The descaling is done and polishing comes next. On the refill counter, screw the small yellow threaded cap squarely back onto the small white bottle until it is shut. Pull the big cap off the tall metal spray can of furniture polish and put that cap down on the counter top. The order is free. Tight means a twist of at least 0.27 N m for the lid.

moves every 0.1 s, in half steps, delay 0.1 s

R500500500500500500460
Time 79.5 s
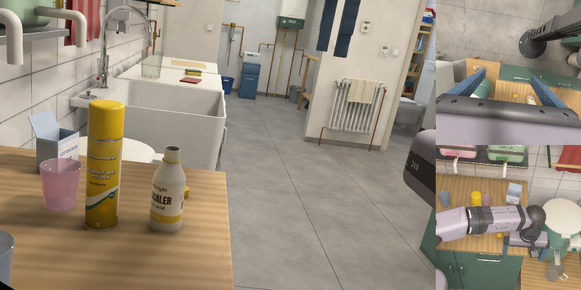C518 R563511467501600500501500400128e586433395

R489502493500500500460
R473504484500498500460
R451508471500494500482
R428512456500492500500
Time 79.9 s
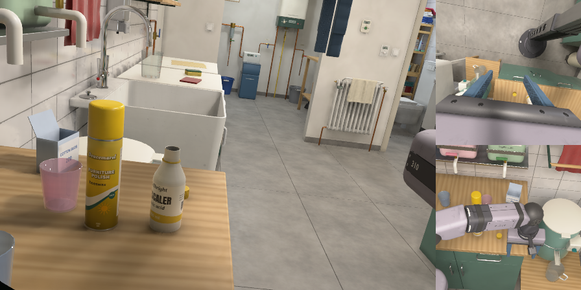C518 R557512463501600500503500400080e585432393

R412516446500490500500
R404516443500486500500
R400516441498484501500
R401518440498486501500
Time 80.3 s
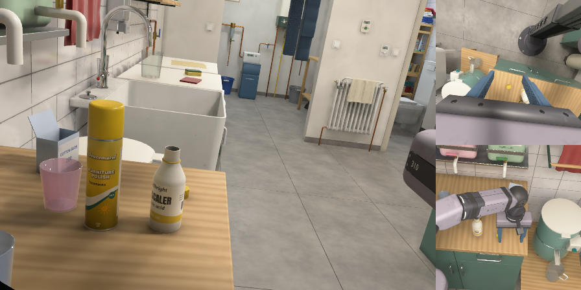C518 R536515451502600501513500401080e579432390

R401518440498486501500
R398518439498484501500
R398518439500484503500
R400518441500486503500
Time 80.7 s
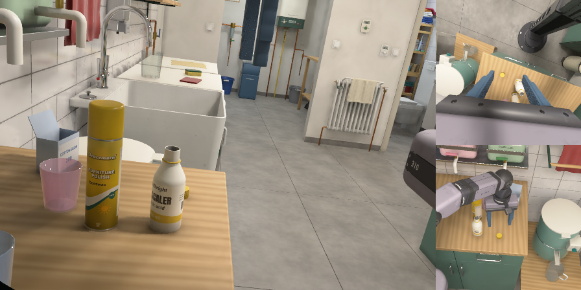C518 R514519438501600501524500403080e570435389

R401516440498486501500
R401516440498484501500
R400518441498484501500
R400518441500486503500
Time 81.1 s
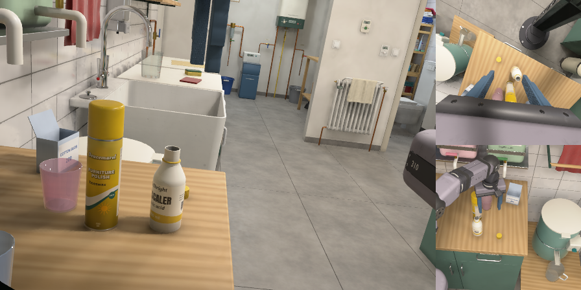C518 R495522426501600501534500406080e561439388

R398518439500486503500
R401518440498484501500
R408524444498486501500
R416532451500488503500
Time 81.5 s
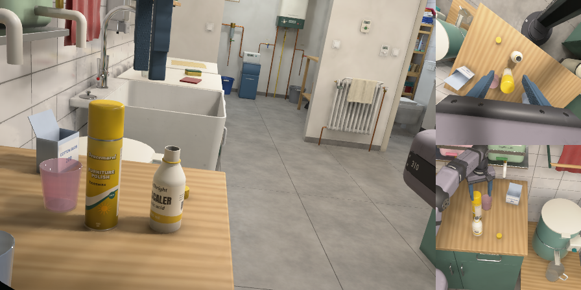C518 R470527412501600500545500411080e541454386

R438534464500492503500
R463534479500494503500
R484526493
hold
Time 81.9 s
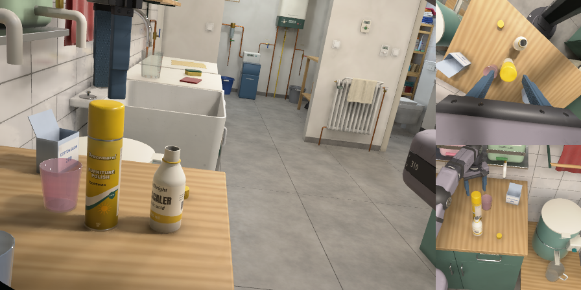C518 R461534406500600500549500413080e535462385

hold
R500498500500500500500
hold
R500504500500500500490
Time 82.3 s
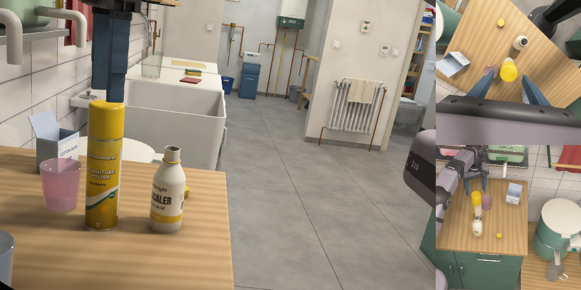C518 R461534406500600500550500413080e534463385

R500516500
R500526500
R501530502
R500528503
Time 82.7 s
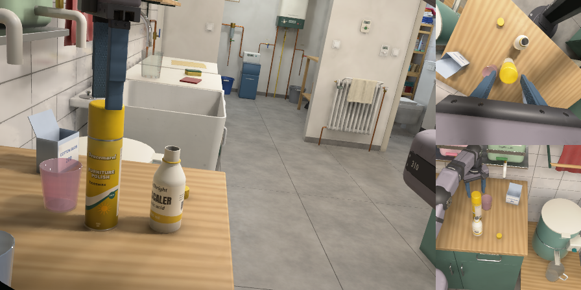C518 R461538406500600500550500413070e534463385

R498516501
R500504500
hold
hold
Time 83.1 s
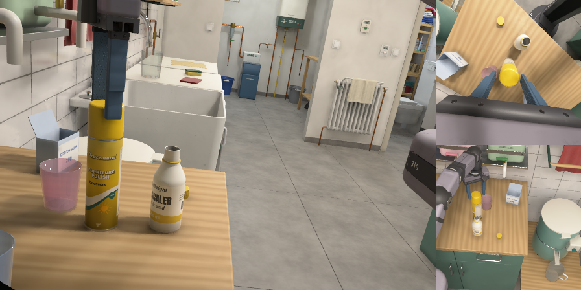C518 R461541407500600500550500413070e534464385

R500500500500500500497
hold
R500500500500500500497
hold
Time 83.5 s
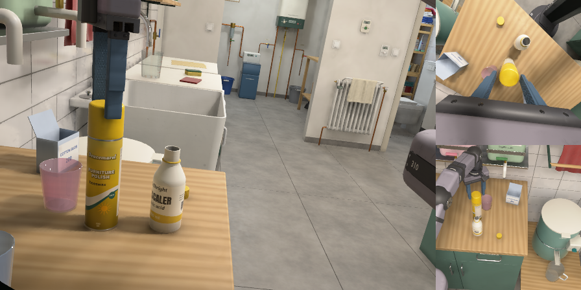C518 R461541407500600500550500413064e534464385

R500500500500500500497
hold
R500500500500500500497
hold
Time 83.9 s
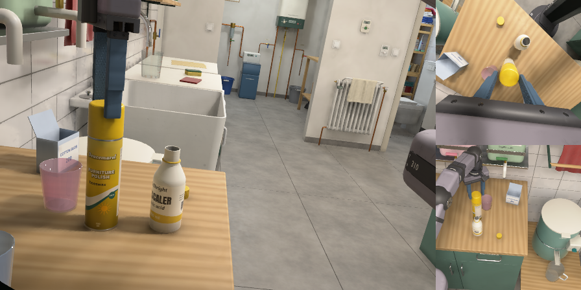C518 R461541407500600500550500413058e534464385

R500500500500500500497
hold
R500500500500500500497
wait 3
R500510500500508500500
R500518500500518500500
R500526500499528498500
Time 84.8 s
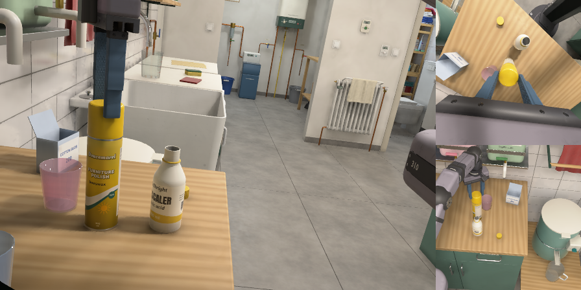C518 R461541406499600500546501411056e534463385

R501534502499532498500
R501530502500522497500
R501524502500510497500
hold
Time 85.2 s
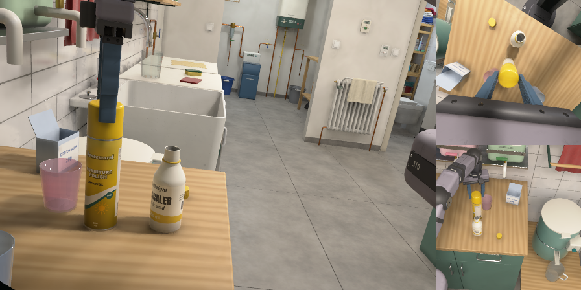C518 R461543406499600500531501405057e534464385

hold
R501530502500512497500
R501540502500522497500
R501546502500526497500
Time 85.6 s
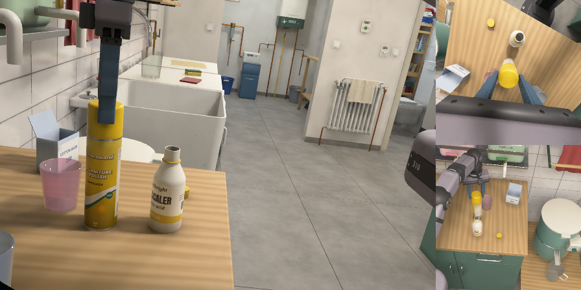C518 R461544407499600501527501404057e534464385

R501548502497526497500
R500556500497516497500
R501558502
R503554500500502497500
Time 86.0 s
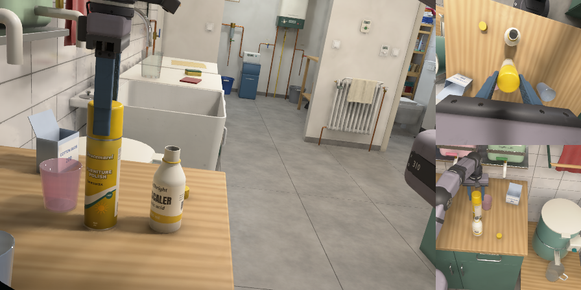C518 R461550407499600501510501401056e533466385

hold
hold
R503540500499500496490
R503538500499500496490
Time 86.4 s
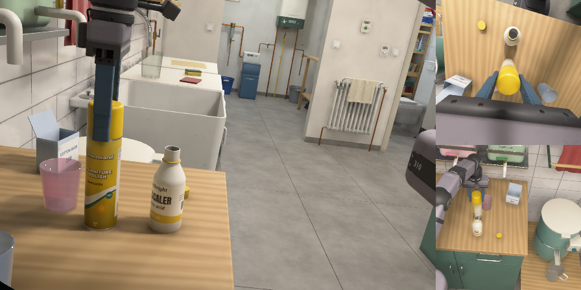C518 R461551407498600501510501401056e533465385

R503524500499500496490
R502504499
R502472499
R502442499
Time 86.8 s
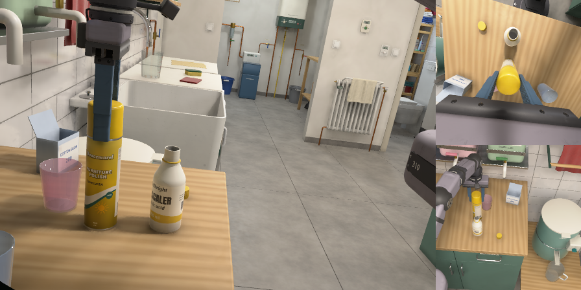C518 R461551407500600501510501401055e533466385

R503438500
R501458502
R498480501
hold
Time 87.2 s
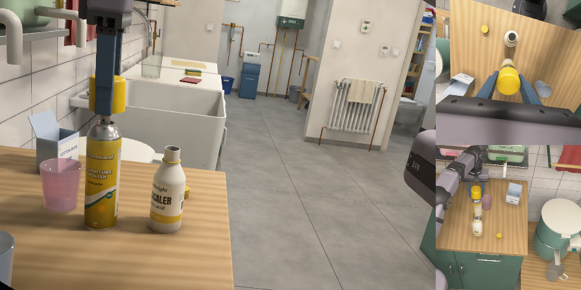C518 R461539407500600500510500401055e534463385

hold
hold
R502486512500494500500
R506470526500484500500
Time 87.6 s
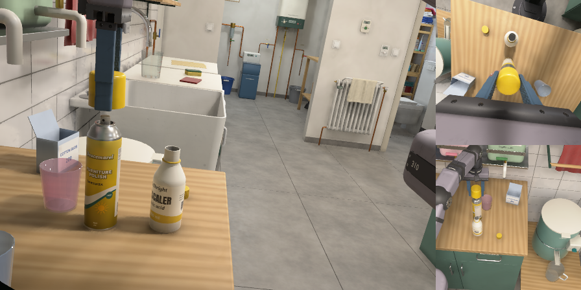C518 R461538407500600500511500401055e534464385

R512450545500470500500
R518442561500458500500
R523474573500448500500
R522522576500444500500
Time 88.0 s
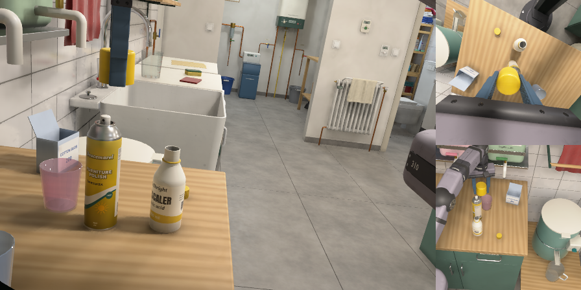C518 R464529416500600500531500405055e535465389

R515570555500442500500
R508602530501442502500
R504614520501440502500
R504614517501440502500
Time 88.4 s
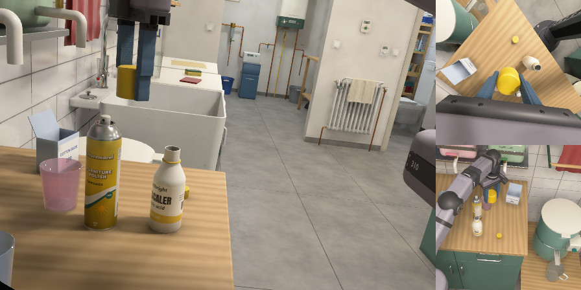C518 R467542428500600499568499427055e536467395

R504616517501442502500
R504616517501442502500
R503614516501442502500
R502608514501442502500
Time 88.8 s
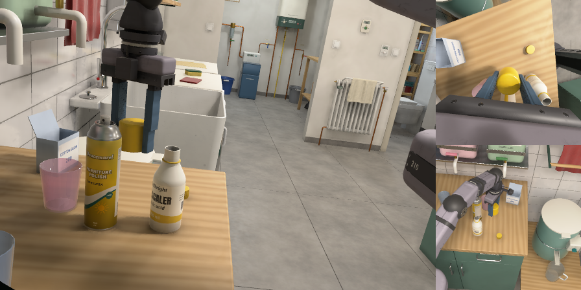C518 R469567431501600500594499465055e533475398

R502592509501446502500
R501572504501452502500
R501548502501466502500
R500528500501480502500
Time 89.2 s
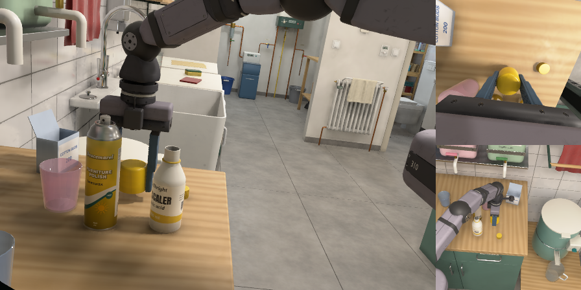C518 R469589433501600500600499508055e530488401

R500514500500490500500
hold
hold
R500500500498500501519
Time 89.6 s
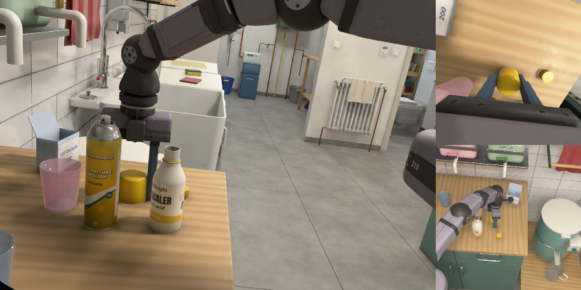C518 R469591434501600500599499515055e530489401

hold
hold
hold
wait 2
R500484500500502500500
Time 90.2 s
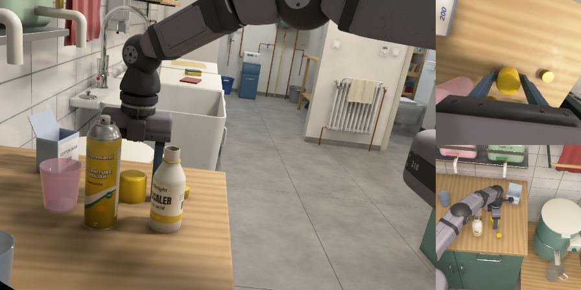C518 R469591434500600500599500515074e530489401

R500462500500504500500
R501436502500506500500
R507420502500506500500
R523410509500508500500
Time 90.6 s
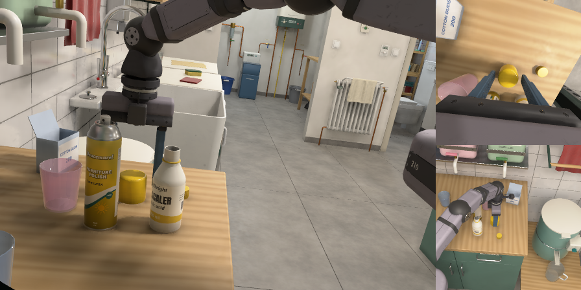C518 R470579434500600500599500511074e532480400

R544420515500508500500
R569466523500508500500
R584516528500508497500
R580544529500508497500
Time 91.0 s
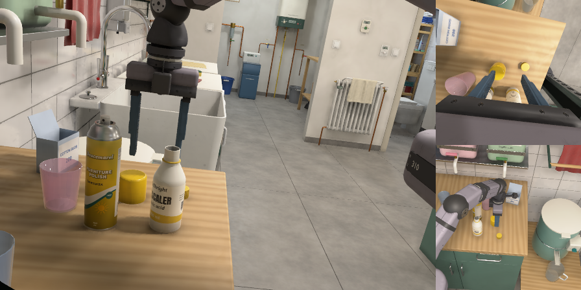C518 R484571438500600500600500505074e541465402

R563550525500508500500
R543544513500506500500
R524534506500504500500
R510520502
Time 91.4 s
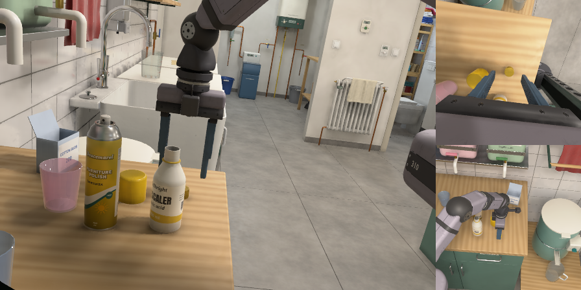C518 R493579442499600500600501500074e543464405

hold
hold
hold
R497520503502500499476
R494542505
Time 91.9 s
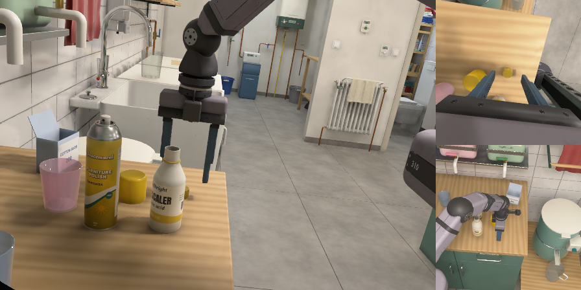C518 R494581442499600500600501500074e543464405

R495546504
R497534503
R500520500
hold
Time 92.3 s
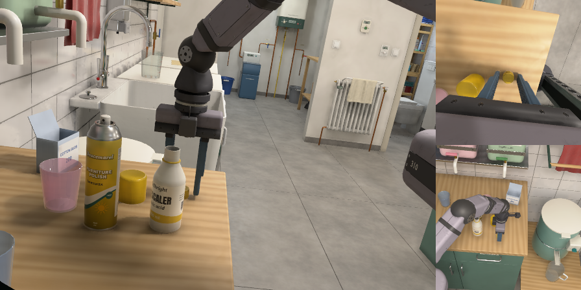C518 R493590443500600500600500500050e541471407

hold
hold
R500498500500500500460
R500500500500500500460
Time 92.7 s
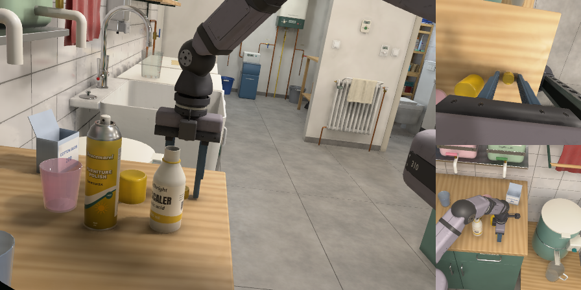C518 R493590443500600501600500500032e541471407

R500500500500500500468
hold
R500494500
R500482500
R500468500
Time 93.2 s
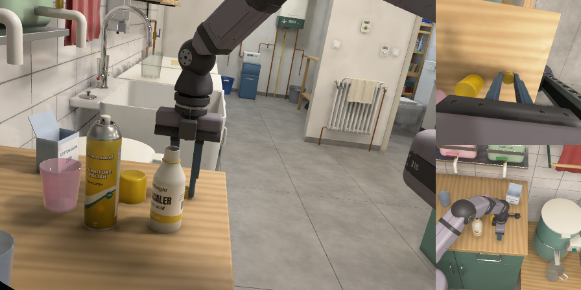C518 R493589443500600501600500500030e541470407

R502458499
R502458499
R500468500
R500480500
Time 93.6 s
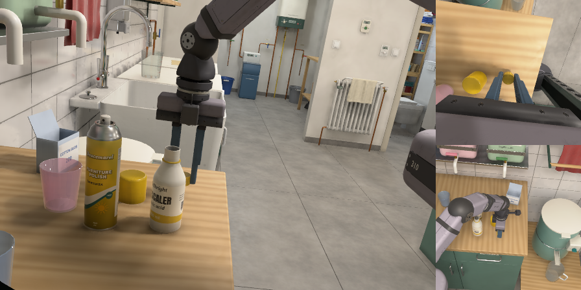C518 R493582443500600501600500500030e543466406

hold
hold
hold
R499482496500494500500
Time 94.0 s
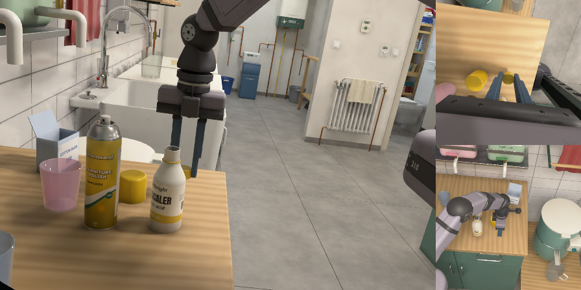C518 R493579443500600501600500500030e543464405

R498460491500484500500
R497436481500472500500
R497420471499464498500
R495408460499460498500
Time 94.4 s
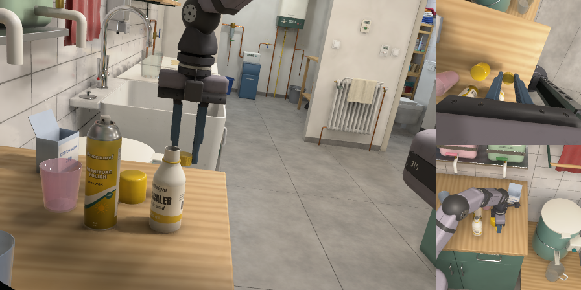C518 R493566439500600501598500519030e546457401

R493406448497458500500
R490412433498458501500
R488426421500458500500
R488448415499458498500
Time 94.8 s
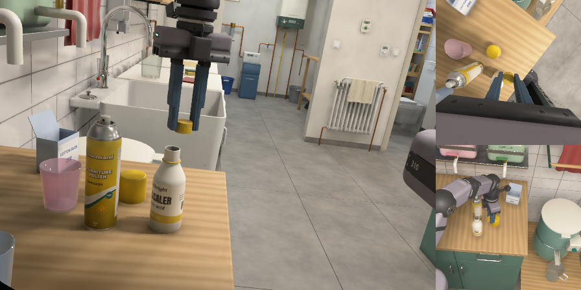C518 R490547425499600501587500549030e552446391

R488468418499462498500
R491494440499470498500
R496512464499480498500
R497512484498490501500
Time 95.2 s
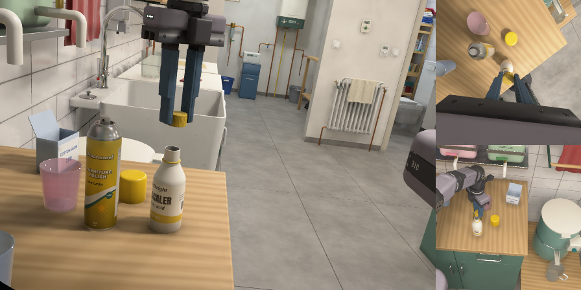C518 R489544412501600501574499567030e553443385

hold
R500500500
hold
R500504503
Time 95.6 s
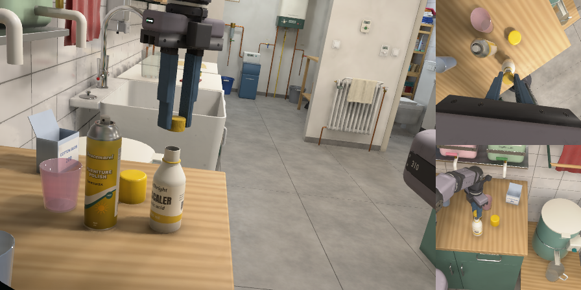C518 R488545411500600500572500569030e553443384

R498516501
R499530498
R499538498
R499538498
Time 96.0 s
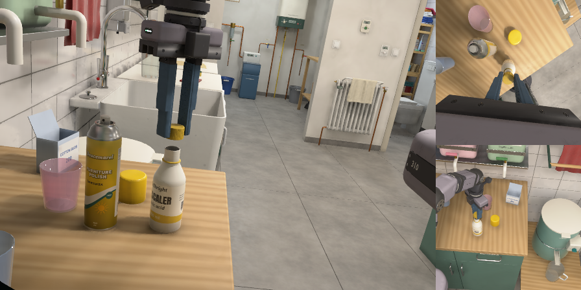C518 R488550411500600500572500569030e552444385

R500532500
R500524500
R500520500
R500518500
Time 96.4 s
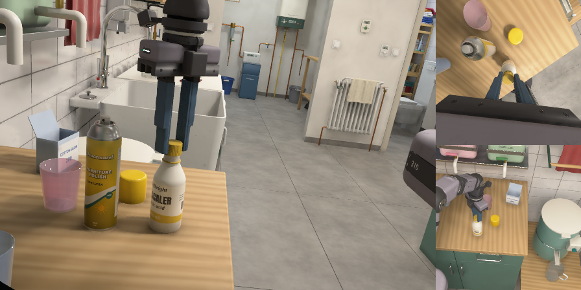C518 R488557411500600500572500569030e549447386

hold
hold
R498512501
R498516501500504500500
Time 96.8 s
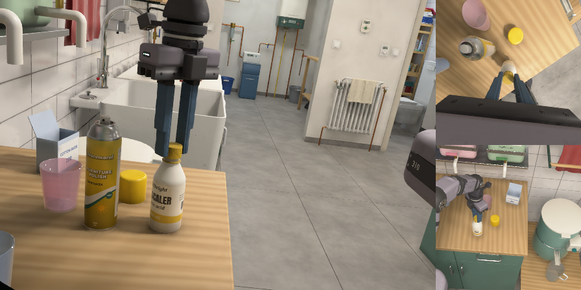C518 R488557411500600500572500569030e548447386

R498518501500528500500
R498522501500556500500
R501522502500582500500
R501522502500602500500
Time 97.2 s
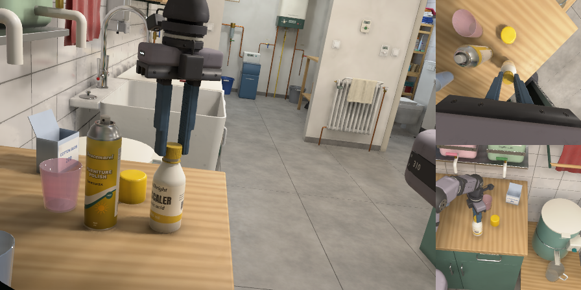C518 R488557411500600500593500537030e548447386

R501522502499610498500
R501524502499612498500
R502524499500612500500
R502524499500612500500
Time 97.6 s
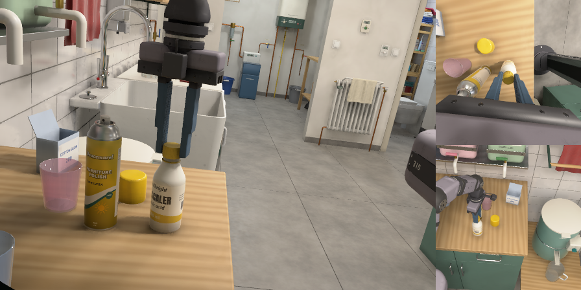C518 R489557411500600501590501456030e549447386

R500524500499610498500
R500524500497610500500
R500524497500610500500
R500526497500612500500
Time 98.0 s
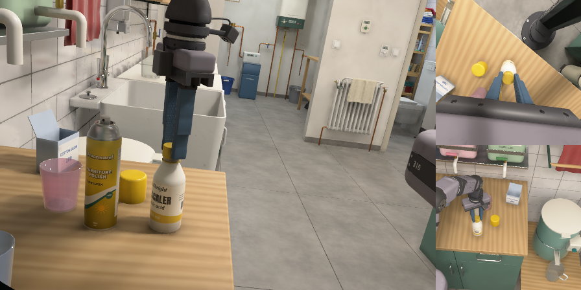C518 R489557410500600501529501404030e549447386

R499526498497612500500
R499526498497612500500
R499526498499612498500
R499528498499612498500
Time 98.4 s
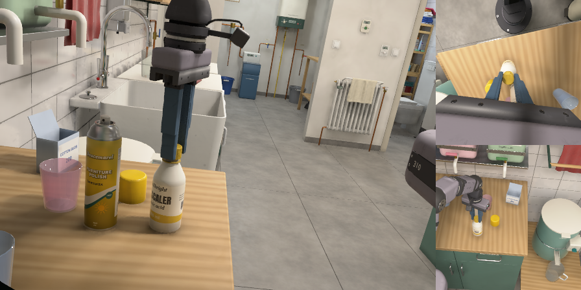C518 R489557410500600501448501414030e549447386

R497530500498612501500
R497532500498612501500
R497536500497610500500
R497538500497610500500
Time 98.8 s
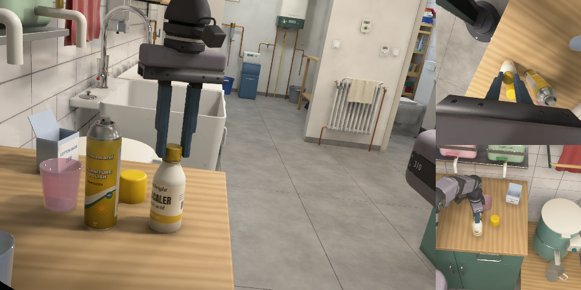C518 R489558410500600501402500481030e548447386

R497540500497612500500
R497542500497610500500
R498542501497610500500
R498542501497604500500
